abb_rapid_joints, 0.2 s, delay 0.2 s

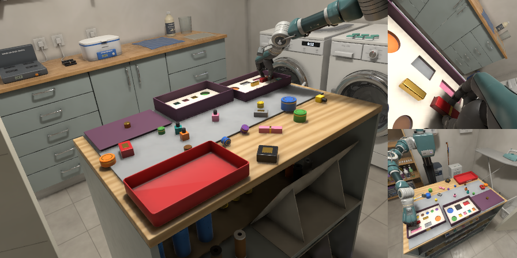R joints 86 22 -116 43 -104 38 -148, 785 -231 41, 3 -22 -98, 100 5 2, 8, tips 14 30 124, 16 63 125, 7 45 63, -10 43 56, -22 42 51. Torso joints 727. Base. Camera -143 637 449, 79 -42 -45, -51 -85 -10
MoveAbsJ [86.0,22.5,-116.4,42.8,-104.1,37.6,-148.4], vmax, fine, tool0;
g_MoveTo 8.3;
Set_thumb [14.5,30.3,123.8];
Set_index [15.5,62.5,125.1];
Set_middle [7.0,44.8,63.3];
Set_ring [-10.3,42.8,55.9];
Set_little [-22.1,42.2,50.8];
Set_torso [726.6];
Set_base [0.0,0.0,0.0];

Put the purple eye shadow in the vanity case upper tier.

MoveAbsJ [86.3,22.9,-116.6,43.8,-104.6,37.7,-147.6], vmax, fine, tool0;
g_MoveTo 10.9;
Set_thumb [14.5,28.4,123.8];
Set_index [14.5,65.0,125.1];
Set_middle [6.9,44.8,65.3];
Set_ring [-10.3,40.8,59.9];
Set_little [-21.1,40.2,53.8];
